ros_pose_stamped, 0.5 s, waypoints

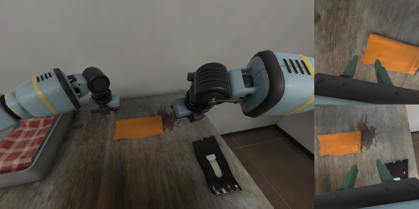R 530 -92 942, 41 13 -91, 29 -96 0, 49. L 597 209 861, 9 2 -100, 20 -98 0, 43. Base. Head 0 40. Camera 216 0 1267, 76 0 -64, 0 -100 0
right_pose: {position: {x: 0.5297, y: -0.0917, z: 0.9416}, orientation: {x: -0.965, y: -0.145, z: -0.215, w: 0.033}}
right_gripper: {position: 0.0489}
left_pose: {position: {x: 0.5966, y: 0.2090, z: 0.8615}, orientation: {x: -0.994, y: -0.102, z: -0.044, w: 0.005}}
left_gripper: {position: 0.0428}
base: {forward: 0.0000, left: 0.0000, turn_left: 0.000}
head: {pan: 0.000, tilt: 0.700}

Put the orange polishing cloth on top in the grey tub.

right_pose: {position: {x: 0.5293, y: -0.0916, z: 0.9409}, orientation: {x: -0.965, y: -0.150, z: -0.215, w: 0.034}}
right_gripper: {position: 0.0499}
left_pose: {position: {x: 0.5962, y: 0.2090, z: 0.8617}, orientation: {x: -0.994, y: -0.102, z: -0.044, w: 0.005}}
left_gripper: {position: 0.0393}
base: {forward: 0.0000, left: 0.0002, turn_left: 0.000}
head: {pan: 0.002, tilt: 0.701}
